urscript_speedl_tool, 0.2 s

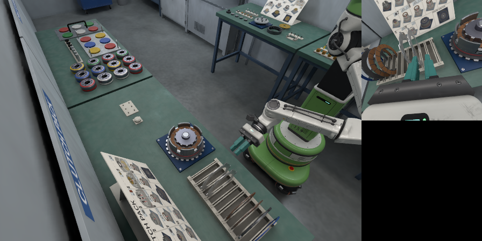R 243 705 447, -72 47 -51, -49 18 86, 18. Base. Camera 1721, 1 75 66, 100 -1 0

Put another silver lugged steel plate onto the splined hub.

speedl(in_tool([-0.018, -0.078, 0.086, -0.02, -0.10, -0.65]), a=5)
rq_move(205)
set_base([0.000, 0.000, 0.00])
